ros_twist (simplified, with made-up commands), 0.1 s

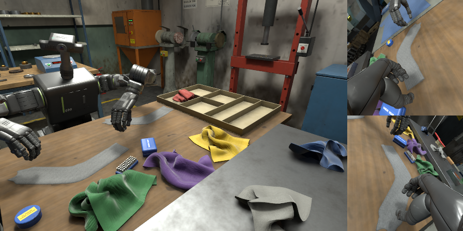R 560 -321 883, 4 4 -100, 71 70 5, 41, tips 15 19 124, 21 75 126, 4 75 125, -12 75 122, -28 77 109. L 631 5 887, 4 -3 -100, -16 99 -4, 36, tips 15 -21 124, 21 -72 125, 4 -73 125, -12 -73 122, -28 -75 109. Base. Camera 1303 -380 1272, -64 65 -42, 72 70 -2

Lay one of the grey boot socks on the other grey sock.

right_twist: {linear: {x: -0.001, y: -0.027, z: -0.043}, angular: {x: -0.08, y: 0.08, z: 0.00}}
right_gripper: {position: 0.041}
right_thumb: {thumb_x: 0.000, thumb_y: 0.000, thumb_z: 0.000}
right_index: {index_x: 0.000, index_y: 0.000, index_z: 0.000}
right_middle: {middle_x: 0.000, middle_y: 0.000, middle_z: 0.000}
right_ring: {ring_x: 0.000, ring_y: 0.000, ring_z: 0.000}
right_little: {little_x: 0.000, little_y: 0.000, little_z: 0.000}
left_twist: {linear: {x: 0.043, y: -0.122, z: -0.050}, angular: {x: 0.02, y: 0.06, z: 0.08}}
left_gripper: {position: 0.036}
left_thumb: {thumb_x: 0.000, thumb_y: 0.000, thumb_z: 0.000}
left_index: {index_x: 0.000, index_y: 0.000, index_z: 0.000}
left_middle: {middle_x: 0.000, middle_y: 0.000, middle_z: 0.000}
left_ring: {ring_x: 0.000, ring_y: 0.000, ring_z: 0.000}
left_little: {little_x: 0.000, little_y: 0.000, little_z: 0.000}
cmd_vel: {linear: {x: 0.000, y: 0.000}, angular: {z: 0.00}}
